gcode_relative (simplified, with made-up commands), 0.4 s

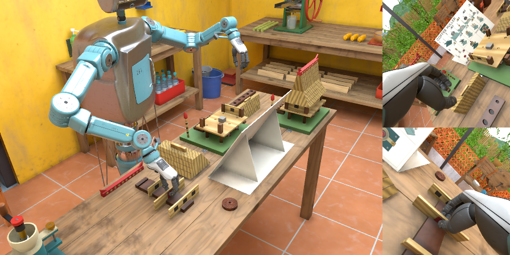R 421 -484 801, 0 0 -100, 93 -36 0, 6, tips 15 35 124, 24 56 125, 7 57 125. L 547 294 1018, 0 0 -100, -79 61 0, 27, tips 16 -26 124, 24 -68 126, 6 -68 125. Base. Camera 820 -1407 1641, -27 82 -50, 96 28 -5

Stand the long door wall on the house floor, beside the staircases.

T1 G91 G1 X0.0 Y-0.1 Z-0.2 A0.0 B0.0 C0.0 S0.0
T1 M100 (thumb) 0.5 4.3 -1.5
T1 M100 (index) -0.2 -2.3 -0.7
T1 M100 (middle) -0.4 -1.9 -1.1
